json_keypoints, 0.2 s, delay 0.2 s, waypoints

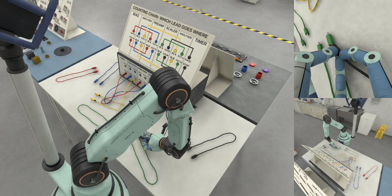R 295 26 16, 4 77 -64, -3 -64 -77, 8, tips 0 -20 147, 7 -3 140, -7 -3 140. Base. Camera -130 -355 925, 52 46 -72, 66 -75 0
{"arm": {"points": [290.2, -66.7, 92.7, 295.7, 34.4, 26.9, 294.9, 16.9, 5.7], "thumb": [0.0, -19.9, 146.6], "index": [7.4, -2.7, 140.2], "middle": [-7.1, -2.6, 140.4]}, "base": [0.0, 0.0, 0.000]}

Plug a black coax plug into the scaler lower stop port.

{"arm": {"points": [289.3, -80.8, 102.7, 294.9, 22.3, 39.4, 293.9, 0.7, 13.2], "thumb": [0.0, -19.1, 146.7], "index": [-10.6, -5.6, 128.3], "middle": [10.9, -5.5, 128.4]}, "base": [0.1, -0.1, 0.000]}
